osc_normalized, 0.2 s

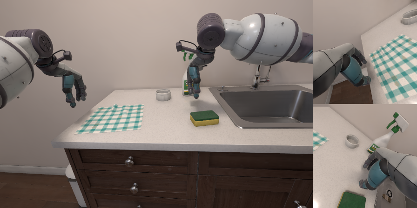R 687 -396 1003, -7 6 -100, 77 -64 -9, 50, tips 22 24 153, 30 93 154, 6 94 154. L 981 17 1013, 1 1 -100, -80 60 0, 52, tips 22 -22 153, 30 -94 155, 6 -95 154. Camera 306 100 1210, 74 -55 -38, -62 -78 -7

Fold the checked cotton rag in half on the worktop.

[0.169, 0.255, 0.005, -0.019, -0.023, 0.023, 0.13, -0.006, -0.070, 0.013, 0.000, 0.041, 0.013, 0.000, 0.019, 0.006, -0.037, -0.054, -0.052, -0.006, -0.006, 0.003, 0.11, 0.000, 0.000, 0.000, 0.000, 0.000, 0.000, 0.000, 0.000, 0.000]
